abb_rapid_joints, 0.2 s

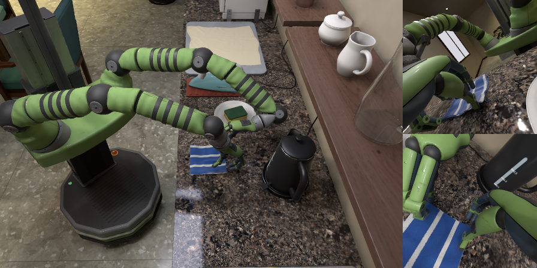R joints -43 78 -26 40 17 53 -19, 704 237 38, -16 -16 -97, 67 71 -23, 53, tips 15 7 146, 23 75 144, 7 75 144. L joints 24 63 8 47 -155 -115 47, 631 320 42, -25 -51 -82, 45 69 -57, 33, tips 15 -17 147, 23 -65 144, 6 -65 144. Torso joints 480. Camera 1096 -303 991, -45 47 -76, 72 70 1
T_ROB_R: MoveAbsJ [-42.7,77.8,-25.7,39.7,16.8,53.1,-18.9], vmax, fine, tool0;
T_ROB_R: g_MoveTo 53.1;
T_ROB_R: Set_thumb [14.7,6.9,146.1];
T_ROB_R: Set_index [23.0,75.1,143.7];
T_ROB_R: Set_middle [6.6,74.8,143.9];
T_ROB_L: MoveAbsJ [23.9,62.7,8.3,47.4,-155.2,-114.6,47.1], vmax, fine, tool0;
T_ROB_L: g_MoveTo 33.1;
T_ROB_L: Set_thumb [14.9,-16.8,146.5];
T_ROB_L: Set_index [23.0,-64.9,143.7];
T_ROB_L: Set_middle [6.3,-64.9,143.7];
Set_torso [480.4];

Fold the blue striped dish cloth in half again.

T_ROB_R: MoveAbsJ [-42.9,77.1,-25.3,41.2,17.2,51.4,-19.3], vmax, fine, tool0;
T_ROB_R: g_MoveTo 55.5;
T_ROB_R: Set_thumb [14.8,6.3,146.2];
T_ROB_R: Set_index [23.0,75.6,143.7];
T_ROB_R: Set_middle [6.5,76.9,143.9];
T_ROB_L: MoveAbsJ [23.8,62.2,8.0,47.2,-155.7,-114.3,46.4], vmax, fine, tool0;
T_ROB_L: g_MoveTo 33.8;
T_ROB_L: Set_thumb [14.9,-16.0,146.5];
T_ROB_L: Set_index [23.0,-65.4,143.7];
Set_torso [481.3];
